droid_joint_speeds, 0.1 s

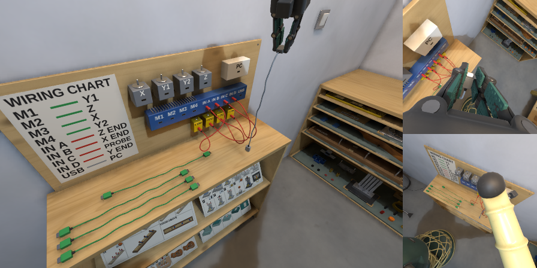R joints 148 59 57 110 99 108 109, 632 -427 1257, 15 -38 -91, -93 -36 0, 19. Torso joints 584. Camera 278 96 1387, 64 -42 -64, -55 -84 1

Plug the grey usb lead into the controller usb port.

[-0.06, -0.23, 0.05, 0.03, 0.23, -0.09, 0.26, 1.00, 0.001]
